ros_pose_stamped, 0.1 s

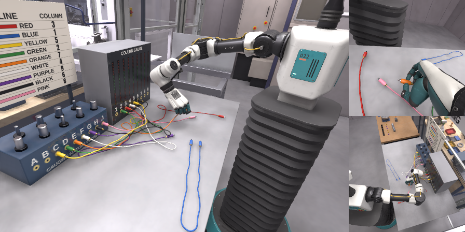R 259 -410 62, -39 0 -92, 14 99 -6, 2, tips 18 34 106, 19 57 108, 7 45 62, -10 42 56, -22 41 51. Base. Camera 950 109 515, -67 -56 -48, -67 74 8
pose: {position: {x: 0.2587, y: -0.4102, z: 0.0621}, orientation: {x: -0.074, y: -0.977, z: 0.016, w: 0.199}}
gripper: {position: 0.0018}
thumb: {thumb_x: 0.0177, thumb_y: 0.0338, thumb_z: 0.1064}
index: {index_x: 0.0187, index_y: 0.0566, index_z: 0.1079}
middle: {middle_x: 0.0067, middle_y: 0.0446, middle_z: 0.0625}
ring: {ring_x: -0.0098, ring_y: 0.0421, ring_z: 0.0565}
little: {little_x: -0.0220, little_y: 0.0411, little_z: 0.0513}
base: {forward: 0.0000, left: 0.0000, turn_left: 0.000}

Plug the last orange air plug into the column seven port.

pose: {position: {x: 0.2669, y: -0.4150, z: 0.0735}, orientation: {x: -0.133, y: -0.966, z: 0.077, w: 0.210}}
gripper: {position: 0.0005}
thumb: {thumb_x: 0.0179, thumb_y: 0.0395, thumb_z: 0.1036}
index: {index_x: 0.0196, index_y: 0.0512, index_z: 0.1051}
middle: {middle_x: 0.0067, middle_y: 0.0442, middle_z: 0.0627}
ring: {ring_x: -0.0099, ring_y: 0.0424, ring_z: 0.0563}
little: {little_x: -0.0213, little_y: 0.0404, little_z: 0.0518}
base: {forward: -0.0001, left: 0.0002, turn_left: 0.000}
